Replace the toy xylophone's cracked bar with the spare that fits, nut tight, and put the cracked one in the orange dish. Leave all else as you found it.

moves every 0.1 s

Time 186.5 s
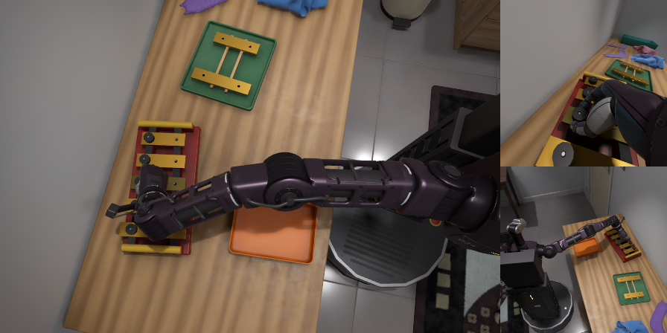C575 R428700291450587506511500599017t513518604i513560605m506537562r492534555l482532550e513649282

R501499500500498500500
R502498501500495500500i500494500
R502498501500488500500t499500500i500498500
R501499501500480499500t500505499i501493498e506485531
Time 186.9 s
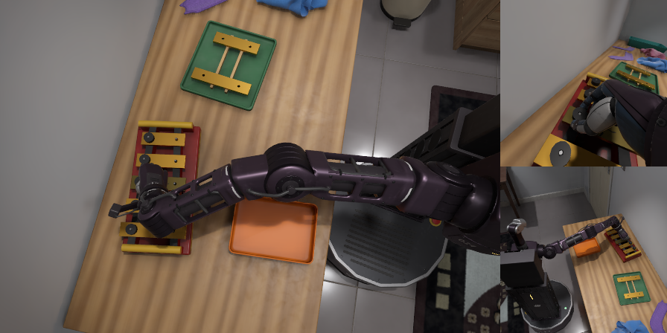C575 R428699291450587502504500600013t513521605i512557606m506537562r492534555l482532550e513647286

R501499502500472497500t500512497i502487496m500500497r500500497l501501498e509482535
R501499502501466496500t501514496i503485495
R500498502502460493500t500512497i502488497
R499498502505454489500t500512496i502487496m500500497r500500498l500500498
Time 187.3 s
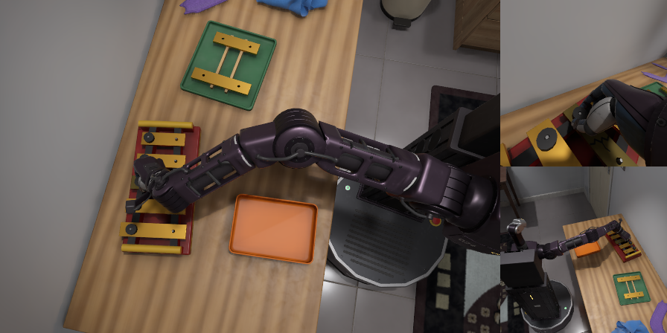C575 R428700292462591480454500589011t514522604i513555605m506537559r492534553l482533548e517640300

R498497501509451487500t500513497i502486496r500500498
R497497500514450487500t500514496i502485495m500500497r500500498l500500498
R497497498518449488500m500500497r500500498l500500498
R498497497523448490500r500500498
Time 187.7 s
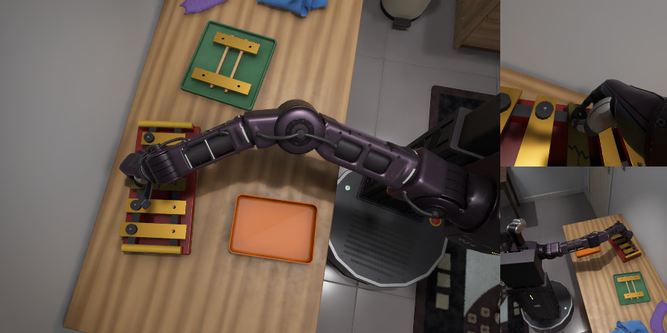C575 R428699291493598484408500539011t514522604i513555605m506537555r492534550l482533546e518645307

R499498496526447493500m500500498r500500498l500501498
R501498495528447498500
R503498495527447502500m500501498r500501498l500501498
R504498496526446507500
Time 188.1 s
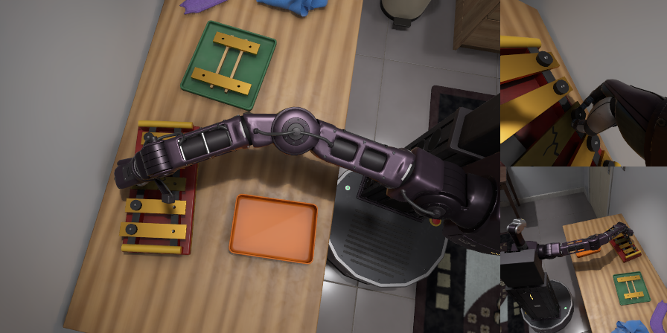C575 R427699291496599514403499477011t514522604i513555605m506537554r492534549l482534544e517651307

R505498497522446511500
R506498499517447513500
R506499500512448512500
R505499502508450510500r500501499l500501500
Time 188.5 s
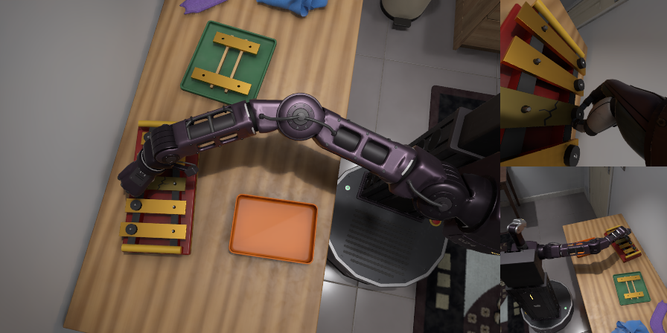C575 R428699291462590522449499414011t514522604i513555605m506538553r492535548l482534543e520652314

R504498501505457508500
R503498500502474505500
R503498499
hold
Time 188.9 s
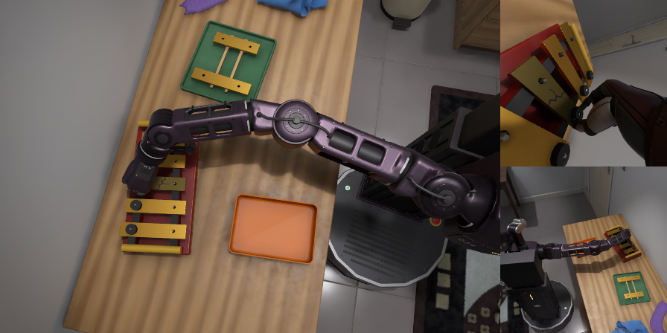C575 R428699291452587510478499402011t515522604i513555605m506538553r492536547l481535543e518658313

hold
R502498499500504499500t498512497i502488497
R502499499500511498500t499505499i501495499
R501499498499525496500t500499500i500501500
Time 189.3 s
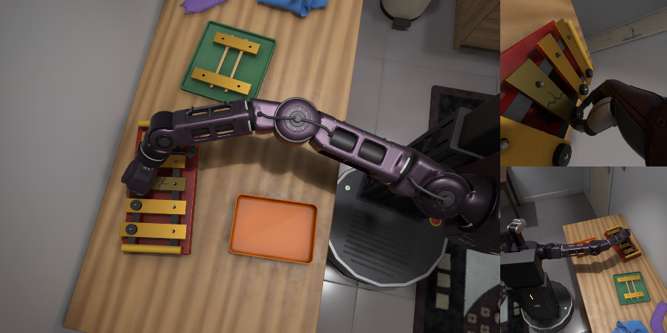C575 R428699291454588513472500404012t514522604i513555605m506538553r492536547l481535543e519657313

R499499498497538493500t501497500i500503500
R498499498493547490500t501497500e498482489
R497500498488551489500
R497500499483553489500t500499500
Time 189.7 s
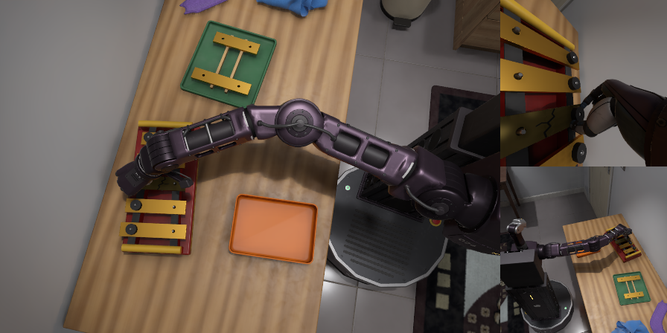C575 R428699291482595525418500442016t515519604i513558606m506538553r492536547l481535543e519650311

R497499502479553490500t499500500i499501500m500499503r500499502l500500501
R499499504475554493500m500500505r500499505l501498504
R501500504473553498500t498500500r500499504l500499503
R502499504473553503500i500501500m499500505l501498504e503486501
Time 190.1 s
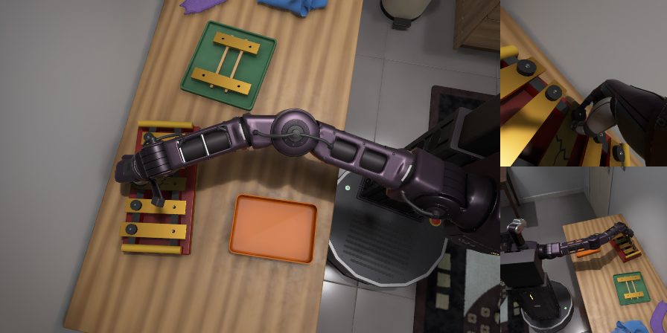C575 R427699291499600497401499511017t514519604i512559606m506538557r492534551l482534546e517651306

R504499504475551507500r500500502l500499503e505477501
R505500503478551510500m500499503e505477498
R506501501481550513500m500499503e503480493
R506501499485553515500m500500502r500500502l500500501e498487483
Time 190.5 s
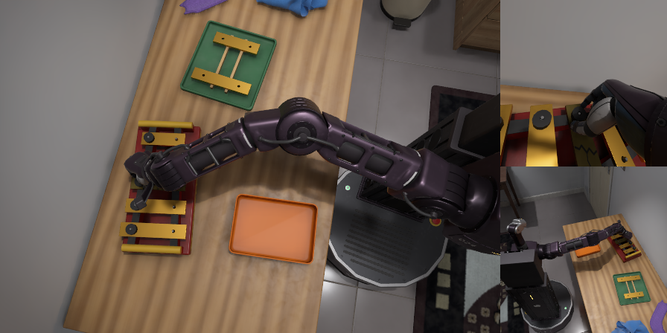C575 R428699292475594477431499572017t513519604i513560606m505536561r492534553l482533549e519641306

R505500498489554515500e493498475
R504499496494549512500m500500501e489511471
R503500496497541508500r500500501l501500501e487519468
R502500498499534505500r500500501e488521464
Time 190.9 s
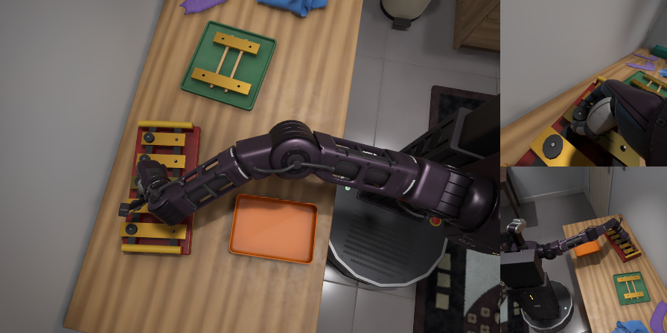C575 R428699291452587494486500599017t513519604i513560606m505536562r492534554l482533550e515643295

R502500499499528502500
R502500498500521501500
R503501498500511500500
R502500498500504500500
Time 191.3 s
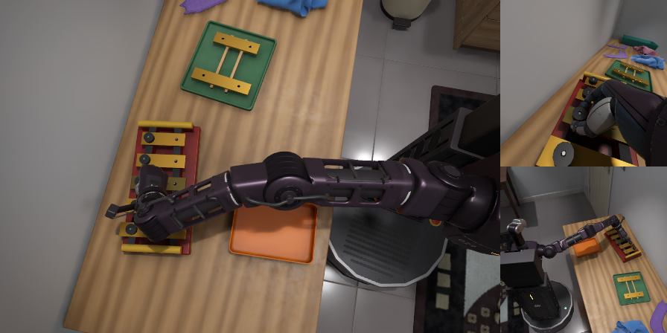C575 R428699291451587506511500599017t513519604i513560606m505536562r492534555l483533550e513649282

R502499500
hold
Rt500503500i500496500
R502499500500499500500t500505500i500494500
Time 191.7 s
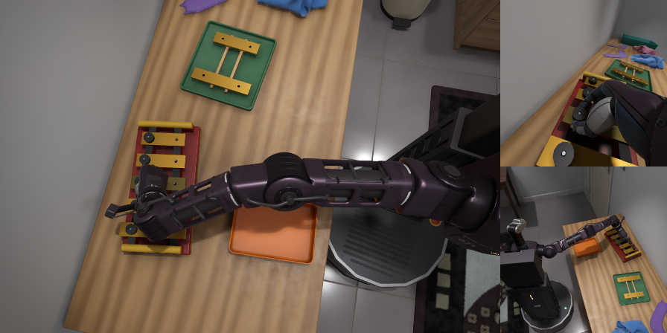C575 R428699291451587506511500599015t513520604i513558606m505536562r492534555l483533550e513650282

R502499501500497500500i500494500
R502499502500492500500t500504500i500499500
R501499502500485500500t500504499i501493498
R501499501500477499500t501510497i502488496m500500498r500500498l500500498e507483532
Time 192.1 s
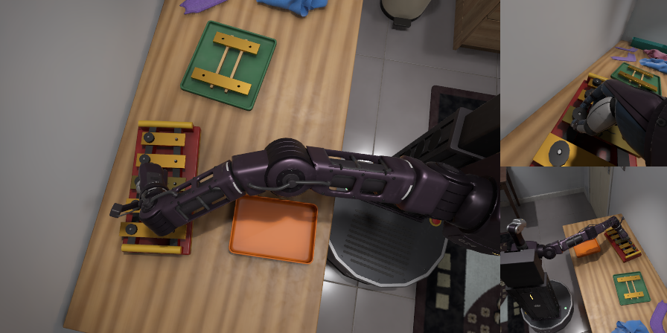C575 R428699291451587499497500600012t513521605i513556606m505536562r492534555l483533550e514647288

R501499502501470497500t501516495i503484495m500500497e509479530
R501499503501465495500t500511497i502489497r500500498
R500498503503459492500t500511497i502488497m500500497r500500498l500500498
R498498502506453488500t500512497i501487496m500500497r500500498
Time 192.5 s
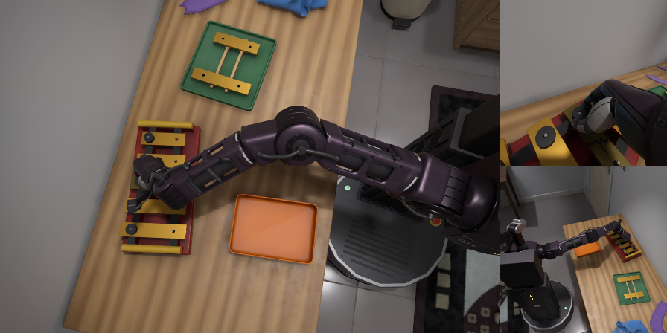C575 R428699292464591479449500586011t514523604i513556605m505536559r492534552l482533548e518640301

R497498501511450486500t500514496i501485495r500500498l501500498
R497498499515449487500m500500497r499500498l501501498
R497497498520449489500r499500498
R498497496524448491500m500500497r500500498l500500498
